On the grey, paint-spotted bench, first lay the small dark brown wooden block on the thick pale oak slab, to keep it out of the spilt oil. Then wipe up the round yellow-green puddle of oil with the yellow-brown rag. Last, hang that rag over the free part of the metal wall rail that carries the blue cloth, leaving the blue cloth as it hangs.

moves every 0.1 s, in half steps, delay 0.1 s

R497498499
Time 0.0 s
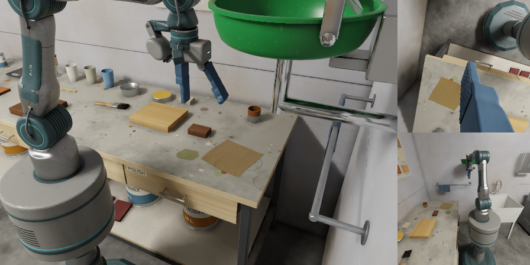C532 R491587428500600500411500545090e400525454

R497504508500496500500
R497512520500492500500
R499528541500484500500
R500542561500476500500
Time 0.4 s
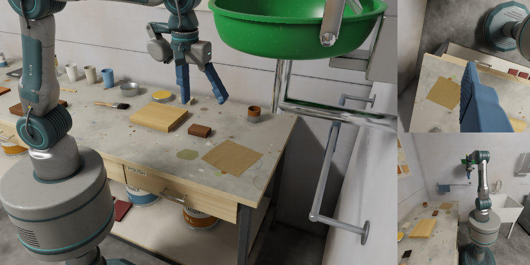C532 R491589431500600499409500542090e400525454

R503556578500468500500
R503562587502464499500
R503564591502462499500
R503564591502462499500
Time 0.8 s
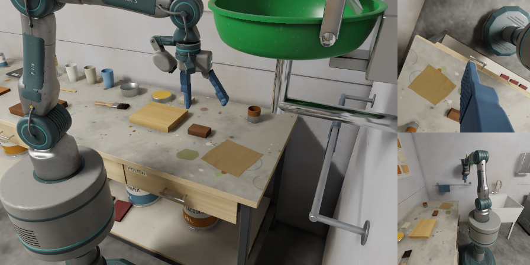C532 R493602447499600499402500520090e400524458

R503566591502464499500
R503566591502464499500
R503566591502462499500
R503564591502462499500
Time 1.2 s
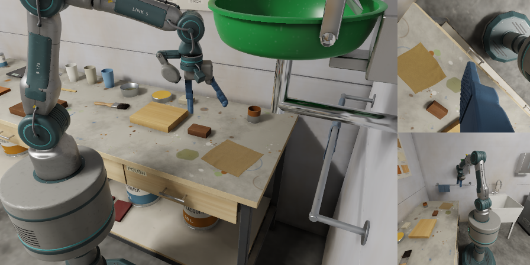C532 R494615466499600499400499494090e402525462

R503564591502464499500
R503566591502464499500
R505566590502462499500
R505566590502462499500
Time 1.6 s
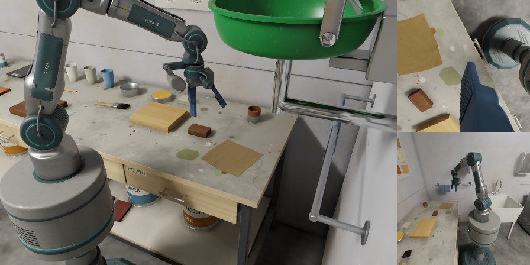C532 R495629484499600499405499467090e409527468

R505564590502462499500
R503566591502464499500
R503566591504464498500
R505566590504464498500
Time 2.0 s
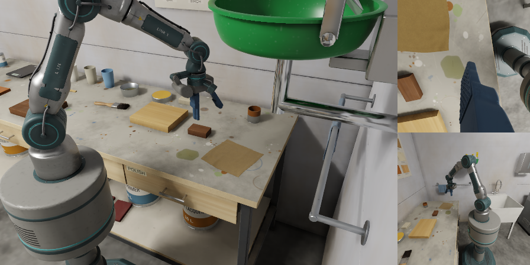C532 R497644503500600499417499444090e417532476

R505564590502462499500
R505564590502462499500
R505566590502464499500
R504566588502466499500
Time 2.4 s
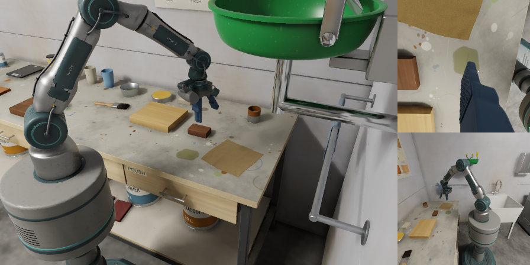C532 R498657522500600499435499424090e426539486

R504566586502468499500
R505566583502472499500
R504566577502480499500
R504566572502486499500
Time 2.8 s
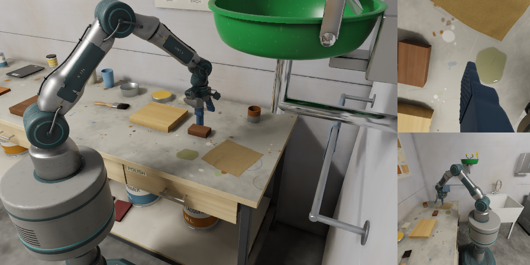C532 R499672540499600499453499412090e433549498

R504564568504490498500
R504562563
R502552551
R501540536
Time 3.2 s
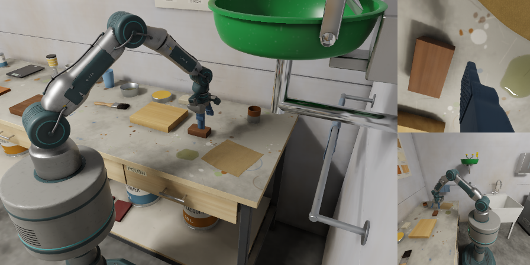C532 R500685553500600500458499409090e439560509

R500522521
hold
hold
hold
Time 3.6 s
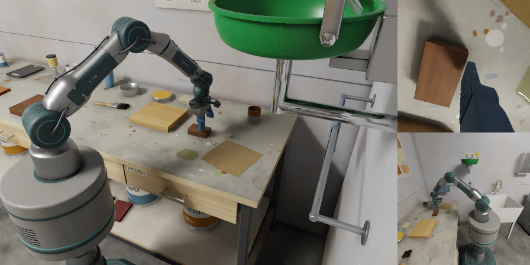C532 R500690557500600500458500409090e440566513

hold
hold
hold
R495494498
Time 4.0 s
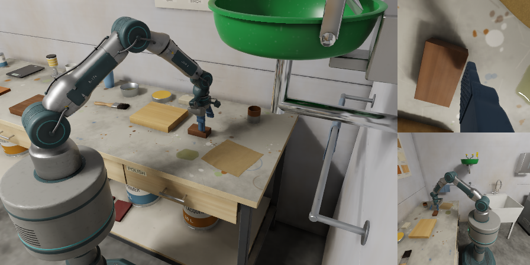C532 R500690557500600500458500409090e440566512

hold
hold
hold
R483506502
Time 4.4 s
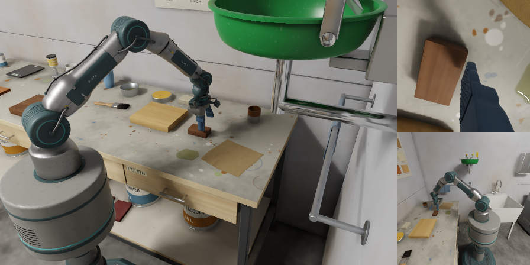C532 R500689557500600500458500409090e440565512

R467514506500502500500
R459526508498504501500
R463536506
R476542501500502500500
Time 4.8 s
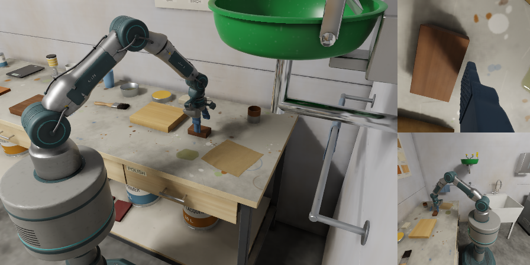C532 R494693558500600500457499410090e439565514

R489534501
R497520499
R497506499
hold
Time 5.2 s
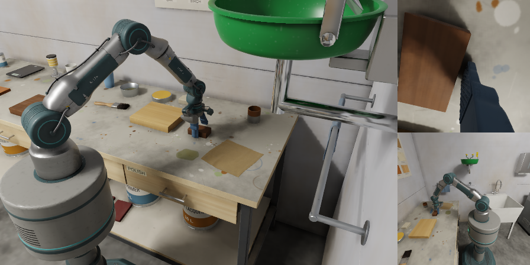C532 R493700559500600500456500410090e440568516

R497494499500500500460
R497496499500500500460
R497498499500500500460
R497498499
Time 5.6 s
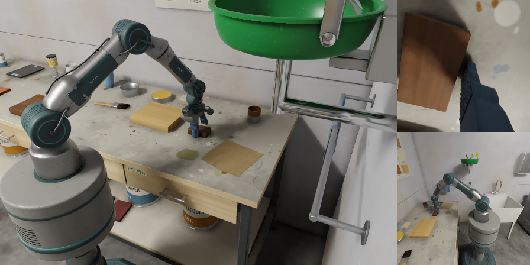C532 R492700559500600500456500410086e440568516

R497496499499500498469
hold
hold
hold
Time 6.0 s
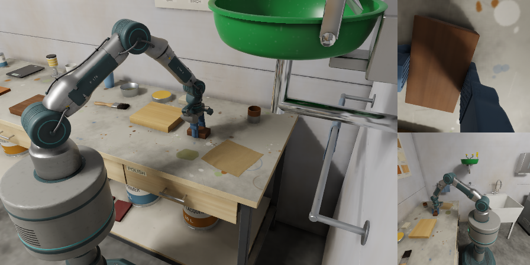C532 R492700559500600500456500410061e440568516

R497484499500500500500
R497464499
R496436502502500499500
R491416505
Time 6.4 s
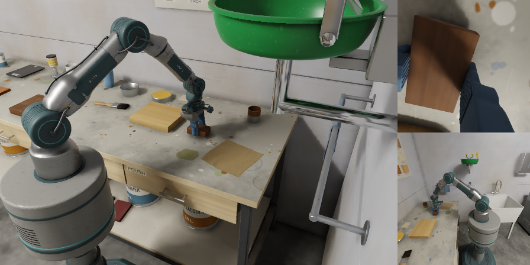C532 R492696559500600499456499410061e439566516

R477404517
R458410531
R435434548
R421460560
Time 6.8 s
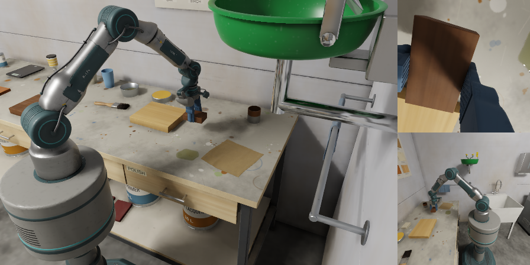C532 R487678563501600500456500410061e431556513

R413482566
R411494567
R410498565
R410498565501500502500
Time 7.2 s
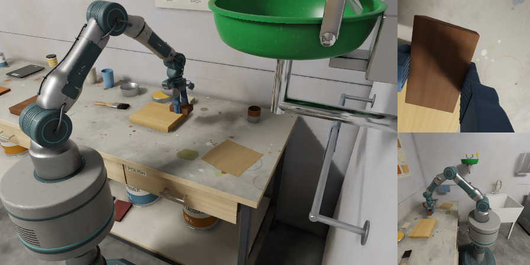C532 R469675577501600500456500410061e421553518

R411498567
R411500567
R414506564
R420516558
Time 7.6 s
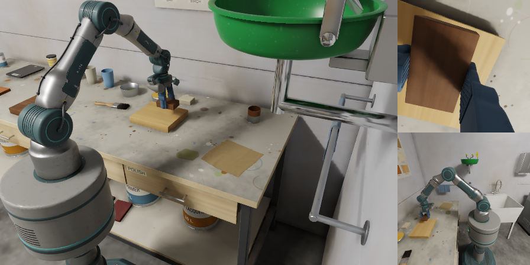C532 R451676591500600499456500410061e413554525

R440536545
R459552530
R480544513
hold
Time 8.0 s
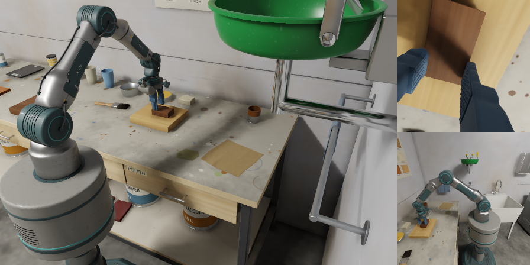C532 R440684599500600499456499410045e408558532

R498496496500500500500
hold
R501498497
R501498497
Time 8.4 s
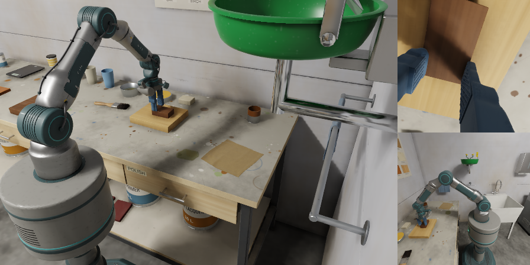C532 R440684599500600499456499410045e407559534

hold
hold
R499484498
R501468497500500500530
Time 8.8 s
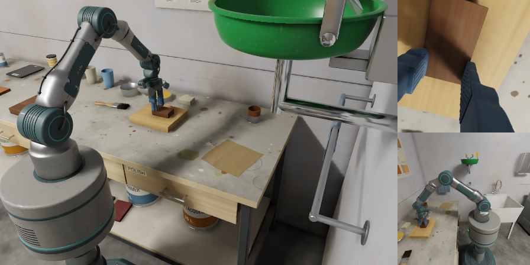C532 R440684599500600499456499410045e408560533

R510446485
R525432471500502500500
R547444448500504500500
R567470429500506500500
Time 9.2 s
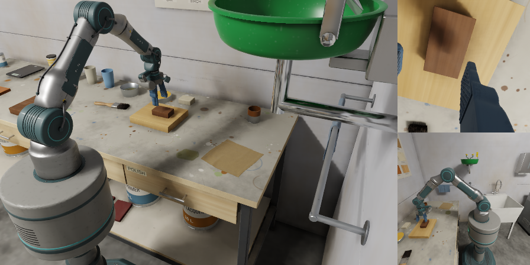C532 R444673596500600500455500411075e407554529

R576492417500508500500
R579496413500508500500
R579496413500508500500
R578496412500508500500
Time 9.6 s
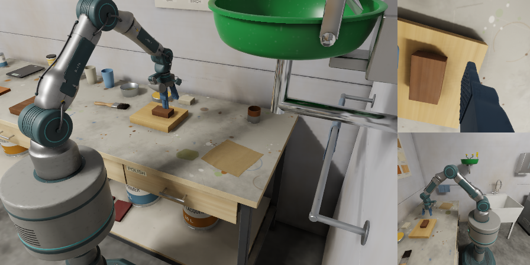C532 R459672579500600500451500413075e413549520

R577496414499508498500
R577496414499508498500
R577498414497508499500
R577500414496508502500
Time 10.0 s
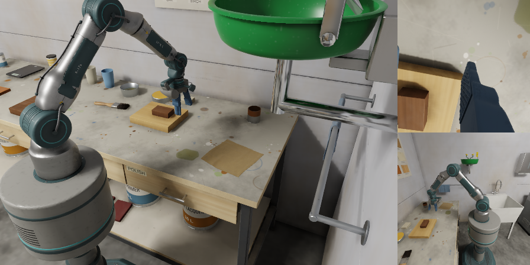C532 R475671562499600500446500416075e421548511

R575502415495506503500
R574502413493506504500
R576500413492508502500
R574502413493508504500
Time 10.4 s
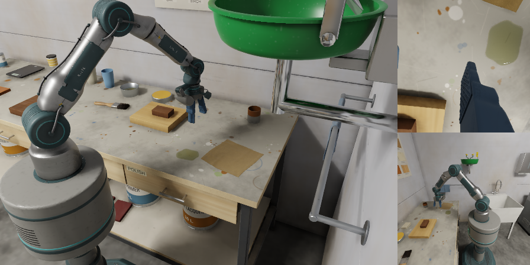C532 R491672544496600497442496419075e430550504

R573506416493508504500
R573512419493506504500
R566530427492506502500
R553552438494506501500
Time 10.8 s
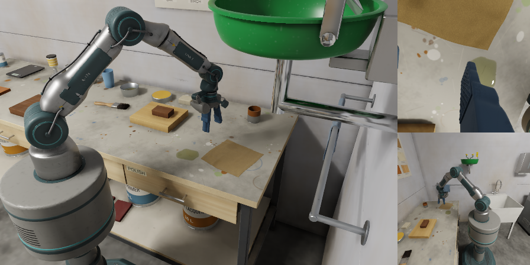C532 R507674528493599493438490422075e440555497

R534570457496504500500
R518580475
R506570490
R499550498
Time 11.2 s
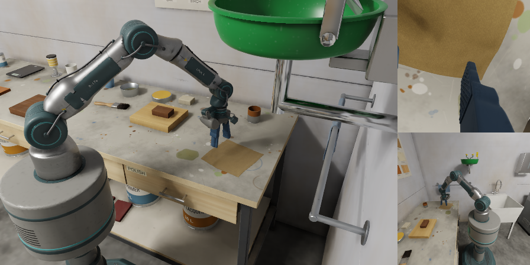C532 R514689520491599491436487424075e450565496

R497524499
hold
R497498499
R497496499500500500500
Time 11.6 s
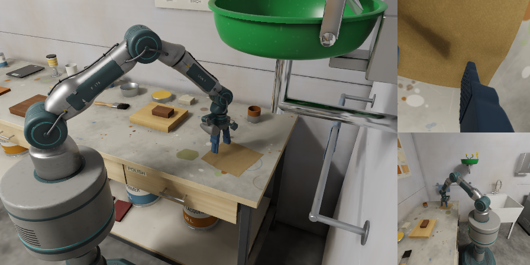C532 R514695520492599491436488424075e452569497

hold
R497498499
R494508501
R488520502
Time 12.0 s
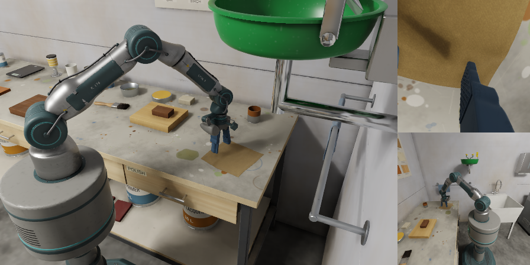C532 R514695520492599490436487424075e452569497

R487528500
R490528498
R495520498
R497510499
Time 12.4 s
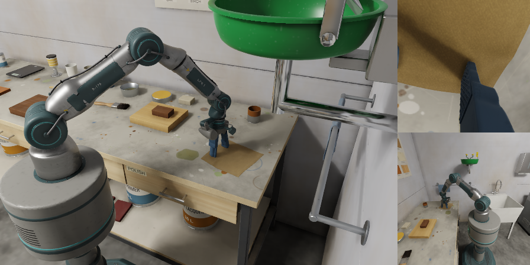C532 R513700520492599490436487424075e454572498

R496508497
hold
R497506499
hold
